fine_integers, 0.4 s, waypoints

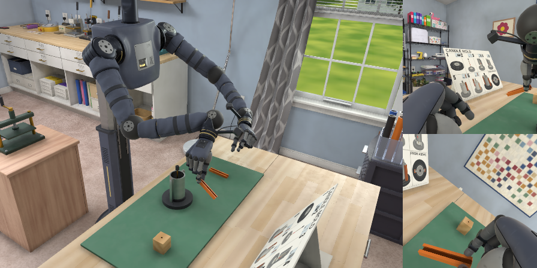R 607 -347 142, 8 -27 -96, 4 -96 27, 4, tips 17 33 124, 16 60 126, 7 44 64, -10 42 57, -22 42 51. L 623 -69 129, -9 -80 -59, -77 43 -46, 14, tips 15 -26 124, 15 -67 126, 6 -44 74, -10 -40 66, -21 -39 60. Base. Camera 1048 -1184 814, -41 78 -47, 88 48 3
60733,-34672,14210,28627,716,1024,441,1678,3285,12362,1587,6004,12558,658,4447,6386,-1030,4240,5657,-2194,4174,5148,62349,-6916,12883,10016,-22411,10667,1401,1491,-2634,12445,1538,-6702,12554,625,-4368,7448,-984,-4009,6583,-2150,-3894,5956,0,0,0

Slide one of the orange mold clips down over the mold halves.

58346,-37673,17529,26891,7403,-2513,0,1688,3972,12161,1614,5354,12360,659,4549,6371,-1065,4188,5718,-2130,4124,5181,62340,-6942,12901,10018,-22421,10663,1437,1483,-2591,12464,1494,-6712,12573,610,-4361,7474,-986,-4012,6591,-2099,-3890,5875,20,-2,0
